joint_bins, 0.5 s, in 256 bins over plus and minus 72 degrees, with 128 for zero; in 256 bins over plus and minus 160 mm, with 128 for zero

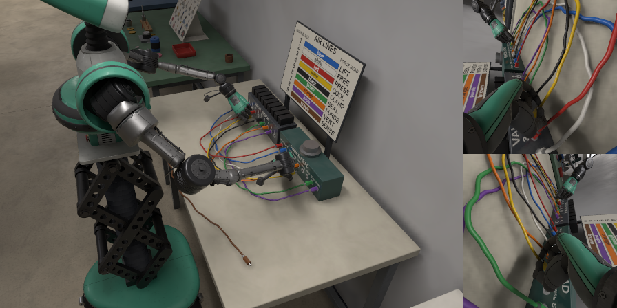R joints 40 38 -46 63 98 -47 -109, 588 -220 39, 52 4 -85, 0 100 6, 0, tips 18 37 106, 19 56 108, 7 45 64, -10 43 57, -22 42 52. L joints 45 40 -58 67 93 -41 -101, 589 211 37, 54 6 -84, 0 100 7, 0, tips 17 -35 107, 18 -55 109, 6 -45 64, -10 -43 57, -22 -41 52. Torso joints 352. Base. Camera 6 -1169 982, 27 74 -61, 94 -35 0

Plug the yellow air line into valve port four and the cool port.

132 123 128 119 128 124 125 0 128 128 128 128 128 128 128 128 128 128 128 128 128 128 128 132 123 129 118 131 123 123 0 128 128 128 128 128 128 128 128 128 128 128 128 128 128 128 128 128 128 128
